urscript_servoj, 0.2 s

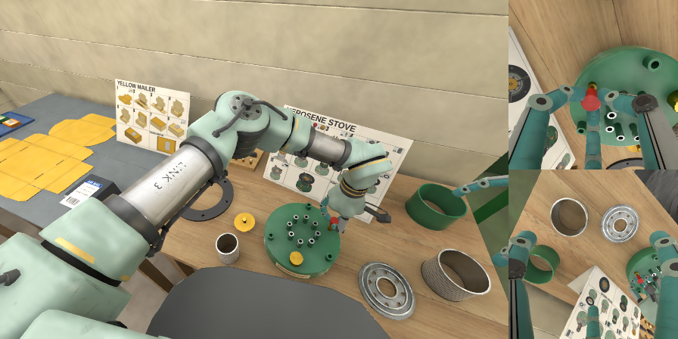R joints 113 75 -96 117 -123 127 88, 378 -401 298, 0 0 -100, 1 100 0, 142, tips 0 -82 147, 71 41 147, -71 41 147. L joints 94 -14 -113 73 -102 81 -120, 450 -157 106, 0 0 -100, -100 1 0, 18, tips 0 14 145, 16 -10 146, -16 -9 146. Torso joints 405. Base. Camera 105 12 641, 68 14 -72, 20 -98 0
servoj([1.9714, 1.3062, -1.6767, 2.0424, -2.1402, 2.2183, 1.5439]) # right
rq_move(0) # right
set_thumb([0.000, -0.082, 0.147]) # right
set_index([0.071, 0.041, 0.147]) # right
set_middle([-0.071, 0.041, 0.147]) # right
servoj([1.6384, -0.2398, -1.9680, 1.2735, -1.7803, 1.4121, -2.0931]) # left
rq_move(222) # left
set_thumb([0.000, 0.014, 0.145]) # left
set_index([0.016, -0.010, 0.146]) # left
set_middle([-0.016, -0.009, 0.146]) # left
set_torso([0.405])
set_base([0.000, 0.000, 0.0000])

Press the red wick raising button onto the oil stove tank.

servoj([1.6273, -0.2403, -1.9740, 1.2706, -1.7859, 1.4042, -2.0896]) # left
rq_move(248) # left
set_thumb([0.000, -0.004, 0.135]) # left
set_index([-0.011, 0.002, 0.129]) # left
set_middle([0.010, 0.003, 0.130]) # left
set_base([0.000, 0.000, 0.0005])
